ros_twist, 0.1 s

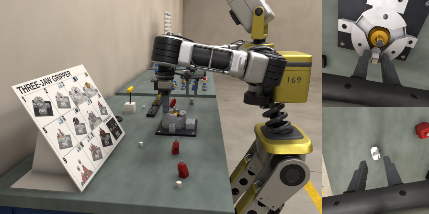R 288 -393 926, 0 0 -100, 96 29 0, 32. L 378 -13 939, 0 -1 -100, 0 100 -1, 24. Base. Camera 242 1135 1257, 13 -96 -26, -99 -13 0

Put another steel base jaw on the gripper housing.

right_twist: {linear: {x: 0.000, y: 0.000, z: 0.000}, angular: {x: 0.00, y: 0.00, z: 0.00}}
right_gripper: {position: 0.032}
left_twist: {linear: {x: 0.002, y: -0.010, z: 0.099}, angular: {x: 0.00, y: 0.00, z: 0.00}}
left_gripper: {position: 0.029}
cmd_vel: {linear: {x: 0.000, y: 0.000}, angular: {z: 0.00}}
